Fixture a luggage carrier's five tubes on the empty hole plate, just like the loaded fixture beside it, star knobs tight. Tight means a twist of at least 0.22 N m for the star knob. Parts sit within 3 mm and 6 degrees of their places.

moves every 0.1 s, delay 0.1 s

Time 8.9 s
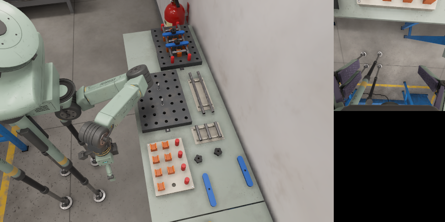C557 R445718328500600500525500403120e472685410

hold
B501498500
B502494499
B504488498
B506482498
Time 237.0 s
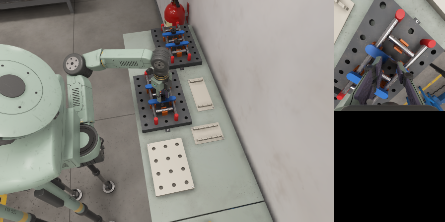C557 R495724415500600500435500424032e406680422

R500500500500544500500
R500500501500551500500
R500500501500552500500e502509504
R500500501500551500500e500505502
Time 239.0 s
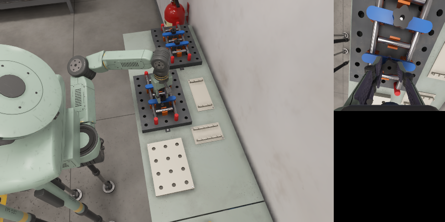C557 R495725415500600500595500532032e408687425

R500500500500552499500e499499499
R500500500500552499500e499501500
R500500500500551499500e499500500
R500500501500552499500e499501500
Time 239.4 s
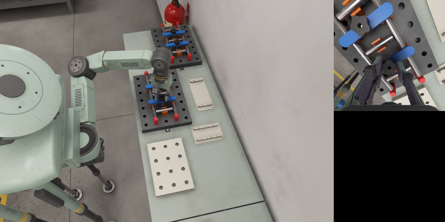C557 R495725415500600500589501455032e408687425

R500500501500551499500
R500500501500552500500e500506502
R500500500500548500500e500500500
R500500500499530500500
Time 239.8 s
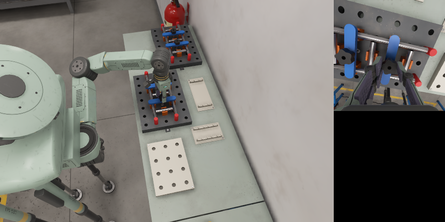C557 R495725415500600500531501405032e408689425

R500500501500510500500
hold
hold
R500500500500500500512
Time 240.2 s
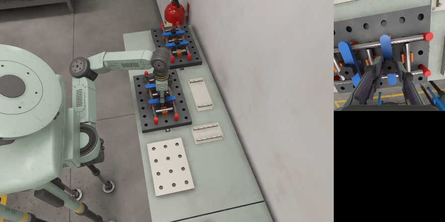C557 R495725415500600500504500400032e409689426

hold
hold
hold
R500500500500496500500
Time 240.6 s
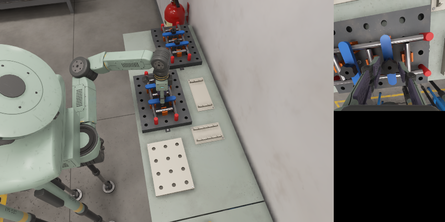C557 R495725415500600500504500400044e409689426

R500500500500477500500
R500500500500456500500
R500500500500447500500e493478491
R500500500499446500500
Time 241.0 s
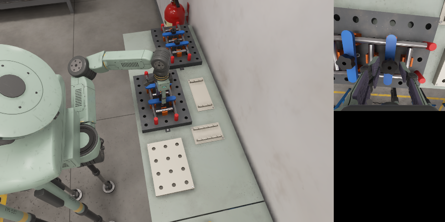C557 R495725415500600500537500407044e408686424

R499499500499445500500e496492496
R500499500500446500500e498498499
R500500500500446500500e500500500
R500500500500446500500e500503501
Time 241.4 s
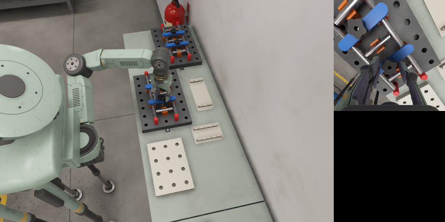C557 R495725415500600500593500464044e406681422

R500500500500447500500e500501500
R500500500500445500500e500499500
R500500500500446500500e499498499
R500501500500446500500e500503501
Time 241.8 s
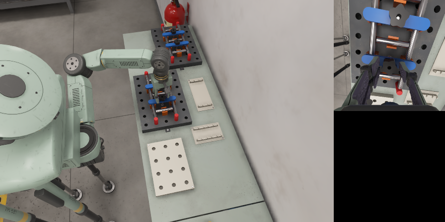C557 R495724415500600500584500554044e406680422

R500500500500446500500e500498499
R500500500500445500500e500499500
R500500500500447500500e500500500
R500500500499447500500e500502501
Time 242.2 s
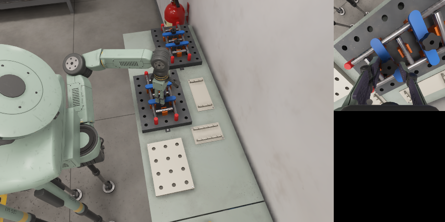C557 R495725415500600500518500598044e406681422

R500500500499446500500e501502501
R500500500500447500500e500500500
R500500500500445500500e500500500
R500500500500446500500e500498499
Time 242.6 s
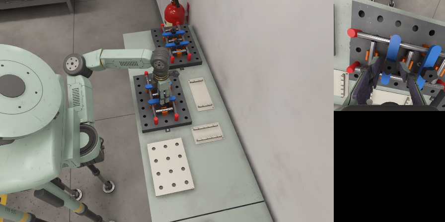C557 R495725415500600500449500586044e406681422

R500500500500447501500e501502501
R500500500500445501500e500498499
R500500500500446500500e500500500
R500500500500446500500e499500500
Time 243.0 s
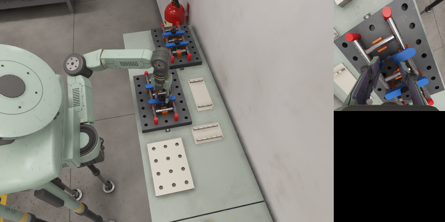C557 R495725415500600500402500521044e406680422

R500500500499446500500e500502501
R500500500500447500500e501504502
R500500500500447500500e500500500
R500500499500449500500e499496498
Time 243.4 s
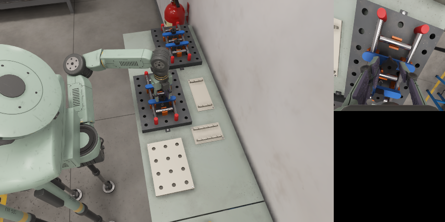C557 R495725415500600500418500443044e406681422

R500500500500468500500
R500500500500489500500
hold
R500500500500500500460
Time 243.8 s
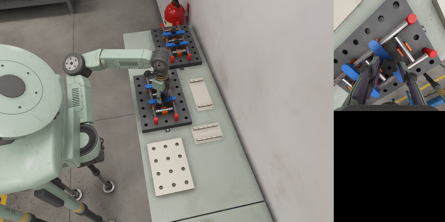C557 R495725415500600500455500411044e406680422

R500500500500500500460
R500500500500500500460
R500500500500501500461
hold
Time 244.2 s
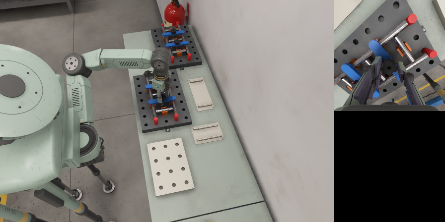C557 R495725415500600500455500411034e406680422

R500500501500500500500
hold
hold
R500500500500522500500e503513506
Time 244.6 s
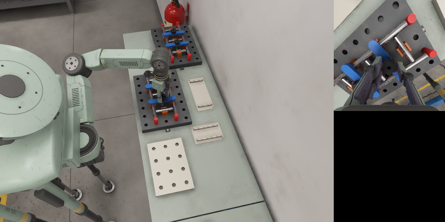C557 R495725415500600500454500411033e406680422

R500500500500545500500
R500500500500553500500
R500500501500555500500e502509504
R500500501500555500500e501505502
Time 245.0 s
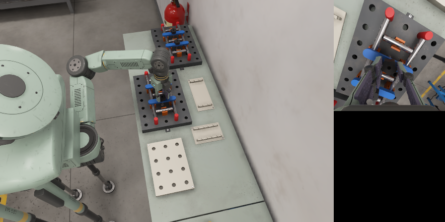C557 R495725415500600500415500447033e407687425

R500500500500553500500e500499500
R500500500500554500500e499498499
R500500500500554499500e499498499
R500500500500555500500e500501500
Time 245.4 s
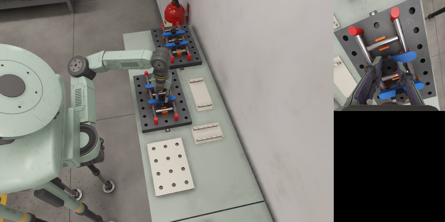C557 R495725415500600500403500526033e408687425

R500500500500555499500e499498499
R500500500500554499500e500503501
R500500500500554499500e500500500
R500500500500554500500e500502501
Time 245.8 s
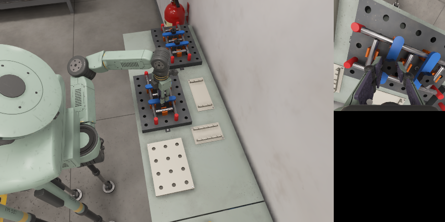C557 R495725415500600500454500589033e408687425

R500500500500554500500e500500500
R500500500500555500500e500503501
R500500499500554500500e499500500
R500500499500554500500e500500500
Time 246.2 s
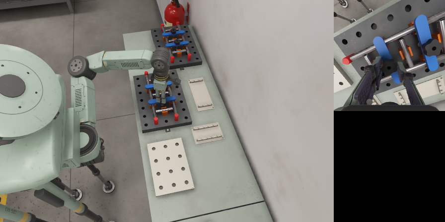C557 R495725415500600500534500594033e408688425

R500500500500554500500e499500500
R500500500500555500500e498497499
R499500500500554500500e498498499
R499500500500553500500e499500500
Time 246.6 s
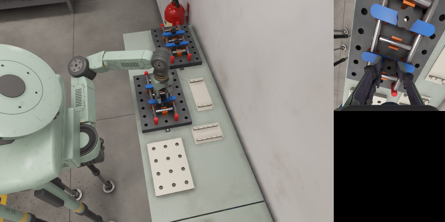C557 R495725415500600500592500539033e408687425

R499500500500554500500e499503501
R499500500500555500500e499501500
R499500500500555500500e499501500
R499500500500554500500e499500500
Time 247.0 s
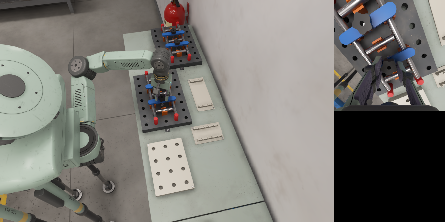C557 R495725415500600500591500459033e408687425

R499500500500553500500e499502501
R499500500500553500500
R499500500500550500500e504517506
R499500501500532500500
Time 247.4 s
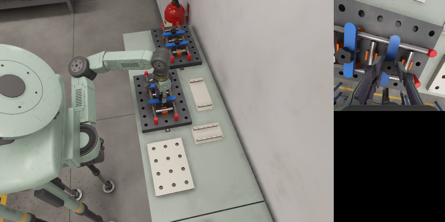C557 R495725415500600500523500403033e409691426

R500500501500510500500
hold
hold
R500500501500500500511
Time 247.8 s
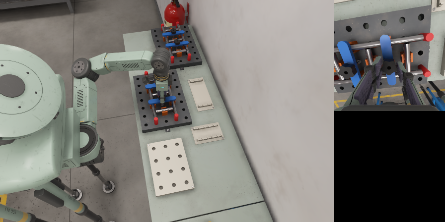C557 R495725415500600500505500400033e409692427

hold
hold
hold
hold
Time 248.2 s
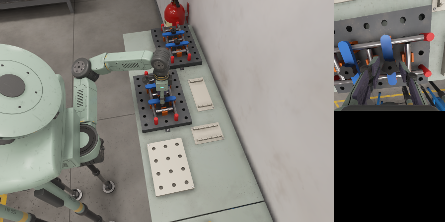C557 R495725415500600500505500400044e409692427

hold
R500500499500487500500
R500500499500466500500
R499500500500451500500e492480492
R500500500499447500500
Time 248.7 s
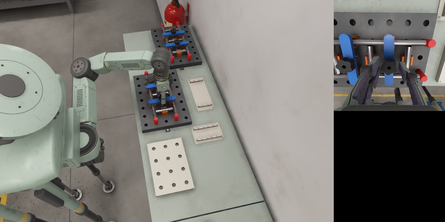C557 R495725415500600500538500407044e408687425

R500499500499446500500
R500499500500447500500e495486494
R500500500500446500500e497493497
R500500500500447500500e498496498
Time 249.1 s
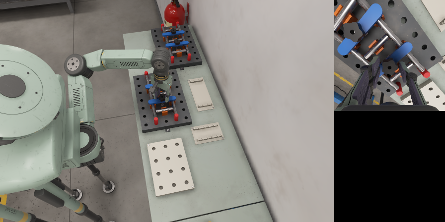C557 R495725415500600500590500456044e406681422

R500500500500447500500e499498499
R500500500500447500500e500503501
R500500500500447500500e500502501
R500500500500446500500e501504502
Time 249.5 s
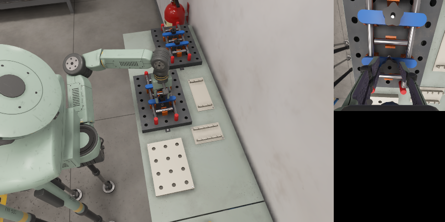C557 R495725415500600500590500544044e406681422

R500500500500446500500
R500500500500446500500e500499499
R500500500500446500500e501504502
R500500500500447500500e500502501
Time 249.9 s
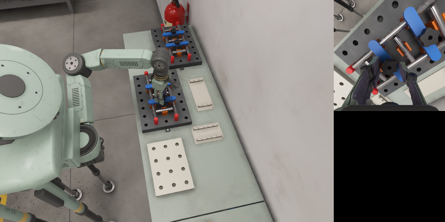C557 R494725415500600500538500593044e406680422

R500500500500445500500e500498499
R500500500500446500500e500498499
R500500500499447500500e501504502
R500500500499446500500e500499500
